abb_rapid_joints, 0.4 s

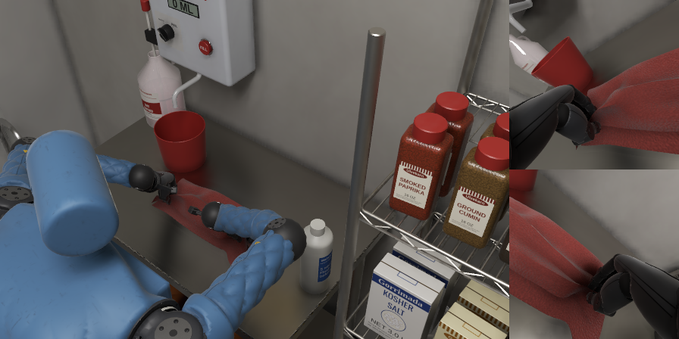R joints 89 1 -118 85 -133 65 -76, 516 48 925, 0 0 -100, 100 1 0, 0, tips 18 39 121, 24 55 124, 6 57 124, -13 53 121. L joints 66 59 -90 113 30 -76 96, 490 324 927, 0 0 -100, -88 -48 0, 0, tips 17 -42 121, 25 -59 123, 6 -58 124, -13 -57 121. Torso joints 453. Camera -200 -662 2116, 55 49 -68, 64 -77 -4
T_ROB_R: MoveAbsJ [88.6,0.9,-118.0,84.7,-133.2,64.7,-75.9], vmax, fine, tool0;
T_ROB_R: g_MoveTo 0.5;
T_ROB_R: Set_thumb [17.6,39.2,121.1];
T_ROB_R: Set_index [24.2,55.2,123.7];
T_ROB_R: Set_middle [5.6,57.0,123.5];
T_ROB_R: Set_ring [-13.1,53.1,120.8];
T_ROB_L: MoveAbsJ [65.6,58.5,-89.5,112.6,29.6,-75.9,95.8], vmax, fine, tool0;
T_ROB_L: g_MoveTo 0.0;
T_ROB_L: Set_thumb [17.4,-42.2,120.7];
T_ROB_L: Set_index [24.6,-58.5,123.4];
T_ROB_L: Set_middle [5.6,-57.7,123.6];
T_ROB_L: Set_ring [-13.4,-56.6,121.2];
Set_torso [452.8];

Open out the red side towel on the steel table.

T_ROB_R: MoveAbsJ [93.5,2.4,-115.3,89.2,-129.4,67.8,-77.2], vmax, fine, tool0;
T_ROB_R: g_MoveTo 0.0;
T_ROB_R: Set_thumb [20.5,64.0,110.5];
T_ROB_R: Set_index [23.2,38.1,117.1];
T_ROB_R: Set_middle [5.6,48.7,120.5];
T_ROB_R: Set_ring [-13.1,50.5,120.8];
T_ROB_L: MoveAbsJ [71.1,61.5,-89.0,117.0,34.2,-76.1,89.8], vmax, fine, tool0;
T_ROB_L: Set_thumb [20.3,-62.5,111.0];
T_ROB_L: Set_index [23.6,-43.5,117.4];
T_ROB_L: Set_middle [5.6,-51.2,120.9];
T_ROB_L: Set_ring [-13.4,-54.5,121.2];
Set_torso [453.6];
